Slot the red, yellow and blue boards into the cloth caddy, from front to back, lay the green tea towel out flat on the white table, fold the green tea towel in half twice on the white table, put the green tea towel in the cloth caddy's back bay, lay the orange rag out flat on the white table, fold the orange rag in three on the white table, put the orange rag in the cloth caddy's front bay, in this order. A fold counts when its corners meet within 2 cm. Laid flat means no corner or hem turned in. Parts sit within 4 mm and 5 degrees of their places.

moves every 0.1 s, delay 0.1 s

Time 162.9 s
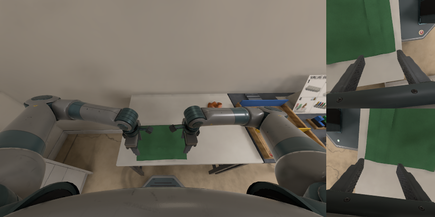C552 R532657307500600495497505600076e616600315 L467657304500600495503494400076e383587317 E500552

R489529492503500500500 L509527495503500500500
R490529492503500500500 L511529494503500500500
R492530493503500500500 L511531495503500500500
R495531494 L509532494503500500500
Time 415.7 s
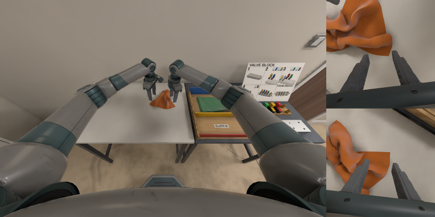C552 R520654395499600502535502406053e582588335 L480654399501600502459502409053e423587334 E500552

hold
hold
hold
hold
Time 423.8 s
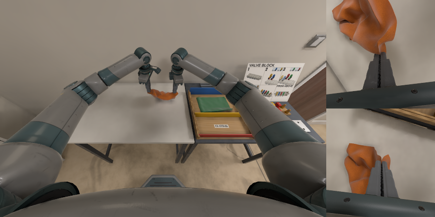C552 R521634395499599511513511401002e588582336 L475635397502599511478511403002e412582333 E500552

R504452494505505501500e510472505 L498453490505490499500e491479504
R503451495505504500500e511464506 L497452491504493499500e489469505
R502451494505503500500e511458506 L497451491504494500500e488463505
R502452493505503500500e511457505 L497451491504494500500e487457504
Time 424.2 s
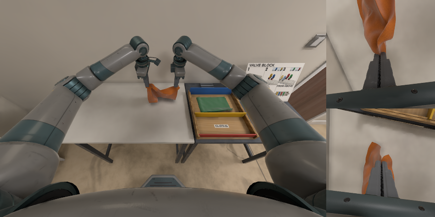C552 R522619394499599517507517402002e591574337 L474619394501599517490517402002e407575334 E500552

R503454493505503500500 L497452491505494500500e489458503
R503457493504503500500e508463502 L498455492505495500500e491459502
R502460495504502500500e507463501 L497459493504495499500e491461500
R502465496503502500500 L497466495503496499500
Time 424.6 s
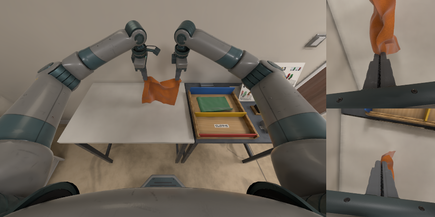C552 R523604392500597522503522403002e595561338 L473604392500598522496522403002e403561335 E500552

R501471496 L498473495502497499500
R500479496502501500500 L499480496502498500500
R500485496 L499486497501498500500
hold
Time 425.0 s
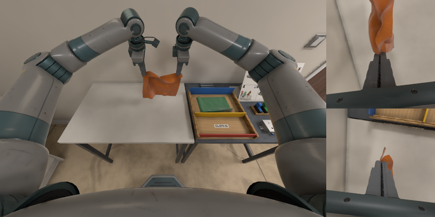C552 R523595391500597525502525403002e596553338 L473595391500597525500525403002e401554335 E500552

hold
hold
hold
hold
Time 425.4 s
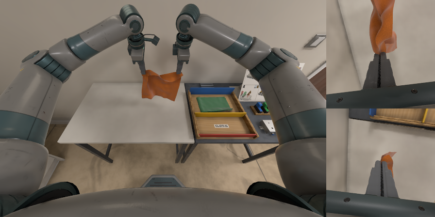C552 R523593391500597526501526403002e597552338 L472594391499597525501525403002e401553335 E500552

hold
hold
hold
hold
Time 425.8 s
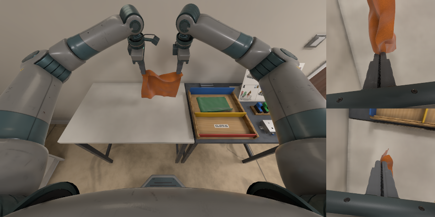C552 R523593391500597526501526403002e597552338 L472593391499597525501525403002e401553335 E500552

hold
hold
hold
hold
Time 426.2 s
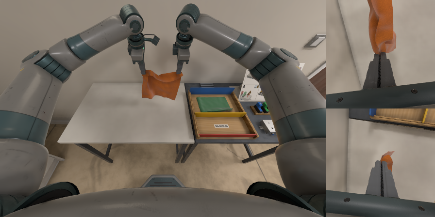C552 R523593391500597526501526403002e597552338 L472594391499597525501525403002e401553335 E500552

hold
hold
hold
hold
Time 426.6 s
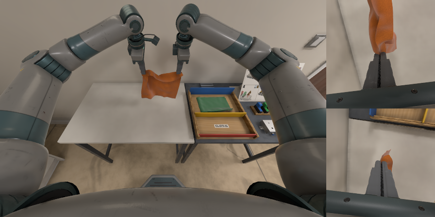C552 R523593391500597526501526403002e597552338 L472594391499597525501525403002e401553335 E500552

hold
hold
hold
hold
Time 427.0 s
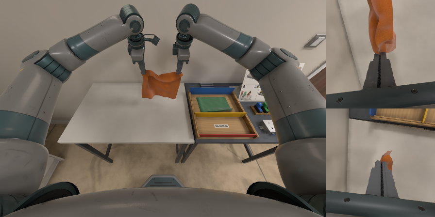C552 R523593391500597526501526403002e597552338 L472594391499597525501525403002e401553335 E500552

hold
hold
hold
hold
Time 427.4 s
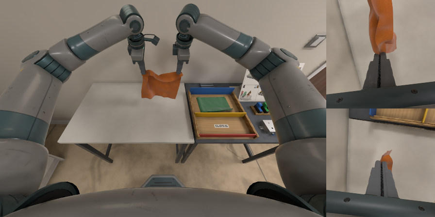C552 R523593391500597526501526403002e597552338 L472594391499597525501525403002e401553335 E500552

hold
hold
R501501499 L499500499
R501504500499500501500 L498503500499500500500
R501507500498500501500 L498505500
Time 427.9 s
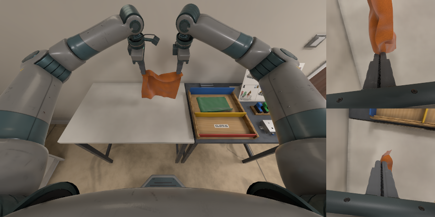C552 R523593391500597526501526403002e597552338 L472594391499597525501525403002e401553335 E500552

R501510501497500500500 L497508501497500500500
R502512501496501500500 L497511501497500500500
R502514502495500500500 L496513501496500500500
R503515502495500500500 L496515501496500500500
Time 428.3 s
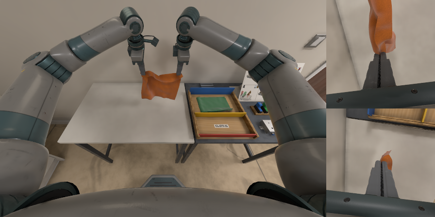C552 R524596391500597523501523403002e596553338 L471596391499597523501523403002e401554335 E500552

R503516503495500500500 L496515502495500500500
R503516503495500500500 L496516503495500500500
R503516503495500500500 L496516503495500500500
R503517503495500500500 L496517503495500500500
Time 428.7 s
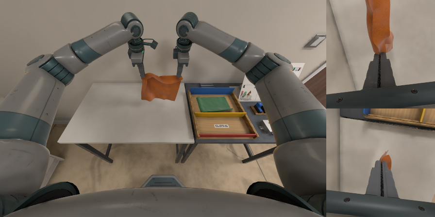C552 R524601393500598517501517402002e595556338 L470601392500598518501518402002e402556335 E500552

R503517503495500501500 L497516503496500499500
R503516503496500501500 L497514502496500499500
R502513502497501500500 L497512502497500500500
R502510501497501500500 L498510500497500500500
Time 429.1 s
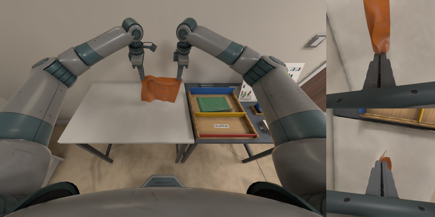C552 R525607394500599512501512401002e594559339 L469607393500599512501512401002e403559335 E500552

R501507500 L499507500
R501504499 L499504500
R501502498499500500500 L499501500499500500500
hold
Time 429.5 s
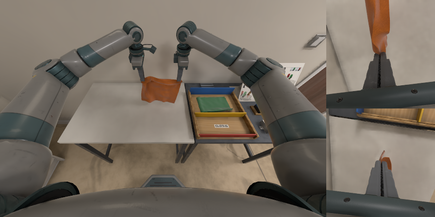C552 R526610395500600509500509400002e593560339 L468610394500600510501510400002e403560335 E500552

hold
R500499499
hold
hold
hold
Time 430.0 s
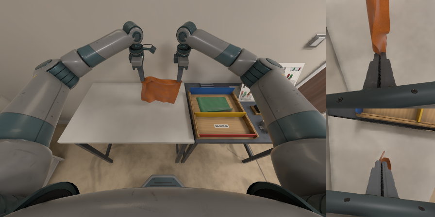C552 R526610395500600508500508400002e593560339 L468610394500600509500509400002e404560335 E500552

R500499500 L500499500
R500498502 L500499502
R500498506 L500499505500500501500
R501498510 L500500509500499502500
R501497516 L499500515499499503500
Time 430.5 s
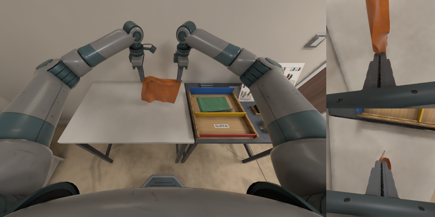C552 R526610396500600508500508400002e592560339 L468610395500600509500509400002e404560335 E500552

R502497520500499500500 L498500520499499504500
R503498524 L498502525499499505500
R503501525 L498505525499499506500
R503510516500500500500 L498513516500499508500
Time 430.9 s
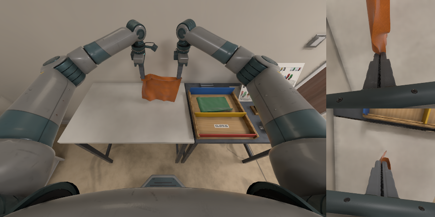C552 R526610403499600508501508400002e589559340 L468611402496600507501507400002e410558338 E500552

R502518504e495507501 L498520503501499509500
R501522489501500500500 L498522488502500507500e502509500
R500520479502500500500 L499519477502500504500
R499517472503500500500 L499516471503500502500
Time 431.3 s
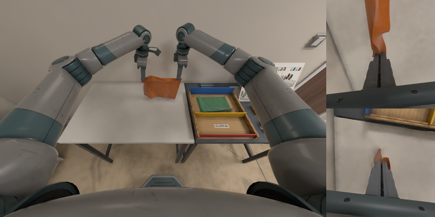C552 R527615404499600508501508400002e587560340 L467616403487599508501508400002e415559339 E500552

R498516470 L499516468
R498517471502500500500 L500518469501500500500
R500520472 L500520470501500500500
R500523473501500500500 L501522472
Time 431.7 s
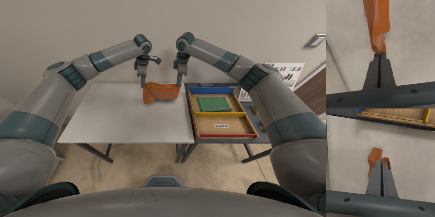C552 R526620396499599511501511401002e594565338 L467622394486598511501511401002e409563337 E500552

R501524473501500500500 L501524472501500500500
R501525473 L502524472
R501526472501500500500 L501525472
R501526472 L500524474501500500500
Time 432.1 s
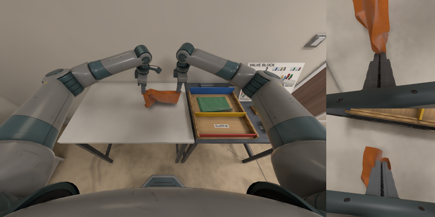C552 R527628387500599512501512401002e599571335 L468630386486598512501512401002e405569334 E500552

R500526472 L499524475
R501526473501500500500 L500523475
R501526474e509515492 L500523475
R500526474 L500523475501500500500
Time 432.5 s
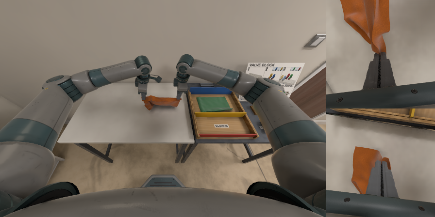C552 R527637379500599513501513401002e602577332 L468638378486598513501513401002e401574332 E500552

R500525474 L500523475e492514493
R500524474 L500523474
R500523474 L500523473
R500522473499500500500 L499523471499499500500
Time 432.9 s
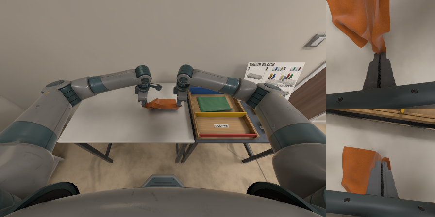C552 R527645371500599514501514401002e605581330 L468645371486598514501514401002e399579330 E500552

R499522472 L499522471498499500500
R499522471498500500500 L499521471497500500500
R499523471498500500500 L498521472497500500500
R500523470497500500500 L499520472497500500500
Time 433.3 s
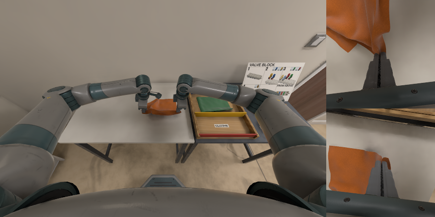C552 R527652363499599513501513401002e607586327 L468652362486598512501512401002e397584327 E500552

R501524469497500500500 L499521471497500499500
R501523469496500500500 L500520471496500498500
R500522469495500500500 L500521471495500496500
R500521473493500500500 L500521474493500494500
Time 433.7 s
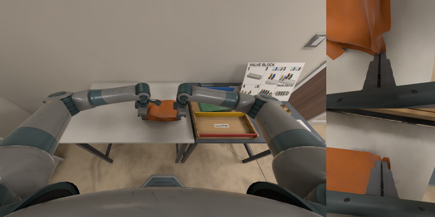C552 R527660354499600509501509400002e609591324 L467659353487599508501509400002e395589324 E500552

R500521478493500500500 L500521478493500492500
R500519486494500499500 L500519486494500491500
R500517493496500499500 L499516494496500492500
R499512497 L500512498498500494500
